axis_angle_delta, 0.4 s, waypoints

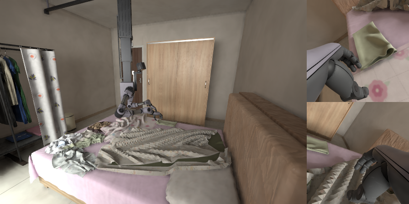R 400 -302 762, 31 15 -94, 84 41 34, 50, tips 15 14 124, 23 79 125, 5 79 125, -14 79 122, -35 80 109. L 387 299 626, -1 0 -100, -96 30 1, 46, tips 15 -16 125, 23 -77 126, 5 -78 125, -14 -78 122, -35 -78 110. Base. Camera 219 -1813 1380, 7 96 -25, 100 -7 1

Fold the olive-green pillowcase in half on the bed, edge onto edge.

right position: 0.0 0.0 0.0; rotation: -0.93 0.31 -0.18 0.1; gripper: 5.0; thumb: 0.0 0.0 0.0; index: 0.0 0.0 0.0; ring: 0.0 0.0 0.0; little: 0.0 0.0 0.0
left position: 0.0 0.0 0.0; rotation: -0.59 -0.80 0.06 0.2; gripper: 4.6; thumb: 0.0 0.0 0.0; index: 0.0 -0.2 0.0; middle: 0.0 0.0 0.0; ring: 0.0 -0.1 0.0; little: 0.0 0.0 0.0
base: 0.0 0.0 -6.5
